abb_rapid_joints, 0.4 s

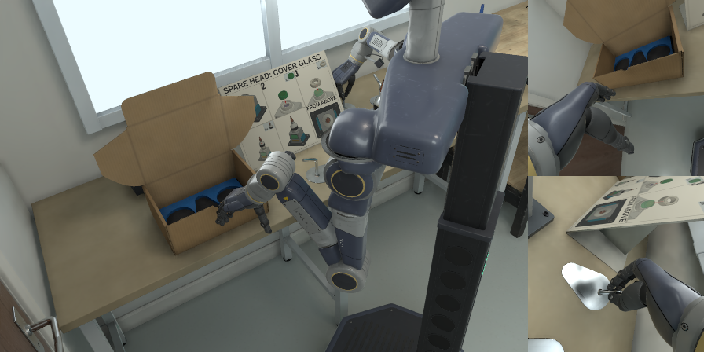R joints 71 69 -62 31 90 -82 -108, 457 -609 899, 12 -17 -98, 57 82 -7, 1, tips 15 37 124, 24 53 126, 6 54 125, -10 40 63, -21 40 57. L joints 6 6 4 139 6 -109 -6, 360 222 998, 0 0 -100, -100 0 0, 96, tips 15 12 123, 21 -106 124, 4 -106 125, -13 -107 122, -28 -104 102. Torso joints 627. Base. Camera -180 876 1807, 46 -64 -62, -85 -51 -11
T_ROB_R: MoveAbsJ [71.0,68.7,-61.6,30.6,89.8,-82.5,-107.7], vmax, fine, tool0;
T_ROB_R: g_MoveTo 1.3;
T_ROB_R: Set_thumb [14.9,37.4,124.3];
T_ROB_R: Set_index [24.1,53.4,126.0];
T_ROB_R: Set_middle [6.1,54.2,125.3];
T_ROB_R: Set_ring [-10.0,40.1,62.8];
T_ROB_R: Set_little [-21.0,39.8,56.7];
T_ROB_L: MoveAbsJ [5.7,6.4,4.3,139.0,5.9,-108.8,-6.4], vmax, fine, tool0;
T_ROB_L: g_MoveTo 96.0;
T_ROB_L: Set_thumb [15.0,12.0,123.1];
T_ROB_L: Set_index [21.1,-105.7,124.2];
T_ROB_L: Set_middle [4.0,-106.2,125.3];
T_ROB_L: Set_ring [-12.6,-106.9,121.5];
T_ROB_L: Set_little [-28.2,-104.4,102.2];
Set_torso [626.9];
Set_base [0.0,0.0,0.0];

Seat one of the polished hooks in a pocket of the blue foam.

T_ROB_R: MoveAbsJ [73.1,71.6,-63.3,35.2,92.1,-84.8,-103.4], vmax, fine, tool0;
T_ROB_R: g_MoveTo 0.0;
T_ROB_R: Set_thumb [16.0,46.1,121.7];
T_ROB_R: Set_index [22.7,48.2,124.2];
T_ROB_R: Set_middle [6.0,50.9,124.1];
T_ROB_R: Set_ring [-9.9,40.0,58.6];
T_ROB_R: Set_little [-21.0,39.7,54.3];
T_ROB_L: MoveAbsJ [5.8,6.4,4.4,139.1,6.0,-108.9,-6.5], vmax, fine, tool0;
